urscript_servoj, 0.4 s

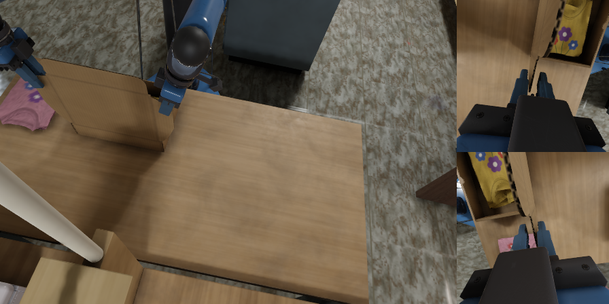R joints 2 38 66 18 -103 -87, 652 -167 250, 1 30 -95, 100 -1 0, 19. L joints 2 39 64 18 -103 -88, 654 168 250, 0 -29 -96, -100 0 0, 19. Torso joints 842. Base. Camera 1125 348 901, -50 0 -87, -17 98 10
servoj([0.0317, 0.6660, 1.1447, 0.3107, -1.8023, -1.5218]) # right
rq_move(204) # right
servoj([0.0314, 0.6793, 1.1204, 0.3073, -1.8003, -1.5342]) # left
rq_move(203) # left
set_torso([0.842])
set_base([0.000, 0.000, 0.0000])

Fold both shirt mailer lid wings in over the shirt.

servoj([0.0331, 0.6641, 1.1480, 0.3110, -1.8048, -1.5223]) # right
rq_move(215) # right
servoj([0.0319, 0.6805, 1.1167, 0.3074, -1.7984, -1.5353]) # left
rq_move(214) # left
set_base([0.000, 0.000, 0.0002])
